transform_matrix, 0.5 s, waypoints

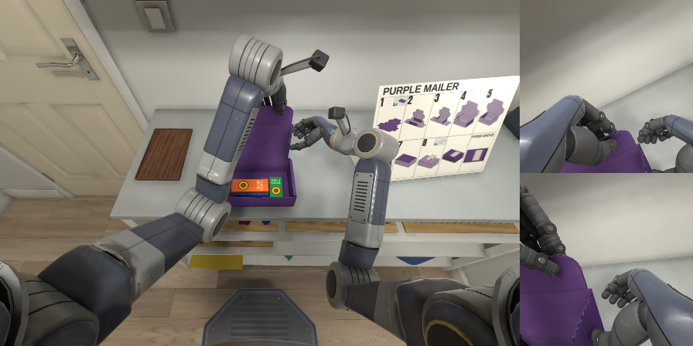R 555 -103 945, 14 74 -66, 98 -19 0, 47, tips 13 17 124, 21 78 126, 4 78 125, -13 79 122, -27 80 110. L 569 -53 1042, 7 -23 -97, -100 -3 -7, 0, tips 16 -39 124, 25 -51 125, 4 -52 124, -13 -52 121, -27 -52 110. Base. Head 0 55. Camera 106 -1 1415, 57 0 -82, 0 -100 0
right matrix: 0.126 0.982 0.143 0.555 0.647 -0.191 0.738 -0.103 0.752 0.000 -0.659 0.945; gripper: 0.047; thumb: 0.013 0.017 0.124; index: 0.021 0.078 0.126; middle: 0.004 0.078 0.125; ring: -0.013 0.079 0.122; little: -0.027 0.080 0.110
left matrix: 0.013 -0.997 0.072 0.569 -0.973 -0.029 -0.230 -0.053 0.231 -0.067 -0.971 1.042; gripper: 0.000; thumb: 0.016 -0.039 0.124; index: 0.025 -0.051 0.125; middle: 0.004 -0.052 0.124; ring: -0.013 -0.052 0.121; little: -0.027 -0.052 0.110
base: 0.000 0.000 0.000
head: 0.001 0.962

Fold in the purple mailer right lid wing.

right matrix: 0.145 0.972 0.183 0.565 0.598 -0.233 0.767 -0.076 0.788 -0.002 -0.615 0.938; gripper: 0.052; thumb: 0.017 0.012 0.125; middle: 0.005 0.079 0.125; ring: -0.013 0.078 0.122
left matrix: 0.018 -0.997 0.069 0.569 -0.971 -0.034 -0.236 -0.055 0.238 -0.063 -0.969 1.043; thumb: 0.020 -0.074 0.106; index: 0.020 -0.037 0.119; middle: 0.004 -0.047 0.121; ring: -0.012 -0.049 0.120; little: -0.027 -0.050 0.109
